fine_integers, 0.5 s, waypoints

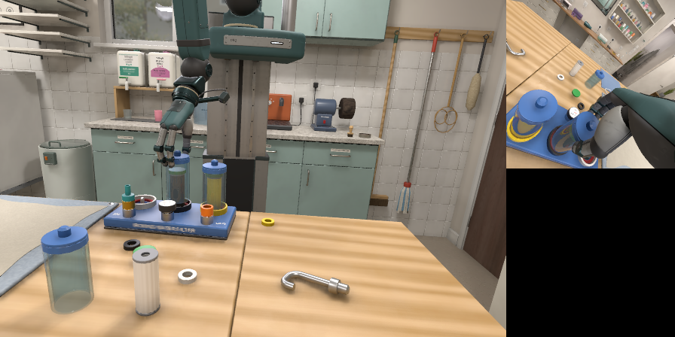R 432 -154 152, 0 -1 -100, 91 -41 0, 50, tips 15 12 125, 21 77 126, 4 77 125. Base. Camera 1137 -35 325, -96 9 -26, 8 100 5
43176,-15383,15199,26350,17038,-54,4955,1517,1243,12459,2096,7745,12557,374,7651,12531,0,0,0

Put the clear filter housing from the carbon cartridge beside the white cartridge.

43197,-15419,16365,26346,17042,-41,3469,1619,2357,12349,2096,7045,12457,385,7349,12452,6,-1,1
